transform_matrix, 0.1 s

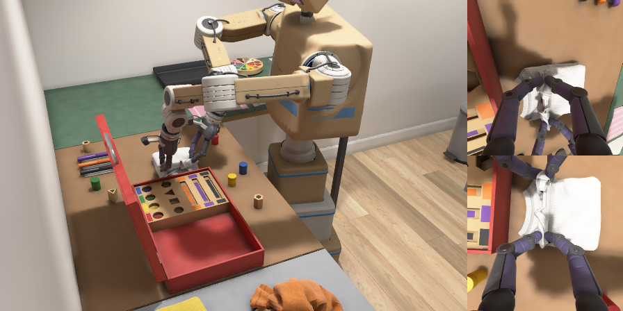R 384 31 50, 47 13 -87, 27 -96 0, 2, tips 0 -13 145, 0 5 147. L 486 64 55, 21 -30 -93, 22 -91 35, 0, tips 0 6 146, 0 -10 146. Base. Camera 443 1320 905, -13 -82 -55, -99 15 1
right matrix: 0.843 0.266 0.467 0.384 0.231 -0.964 0.131 0.031 0.485 -0.002 -0.875 0.050; gripper: 0.002; thumb: 0.000 -0.013 0.145; index: 0.000 0.005 0.147
left matrix: 0.953 0.220 0.210 0.486 0.277 -0.911 -0.305 0.064 0.124 0.348 -0.929 0.055; gripper: 0.000; thumb: 0.000 0.006 0.146; index: 0.000 -0.010 0.146
base: 0.000 0.000 0.000

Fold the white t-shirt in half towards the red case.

right matrix: 0.844 0.266 0.467 0.385 0.231 -0.964 0.131 0.029 0.485 -0.002 -0.875 0.050; gripper: 0.000; thumb: 0.000 0.001 0.139; index: 0.000 -0.020 0.132
left matrix: 0.953 0.219 0.210 0.487 0.277 -0.911 -0.305 0.062 0.124 0.348 -0.929 0.055; thumb: 0.000 -0.010 0.138; index: 0.000 0.013 0.134
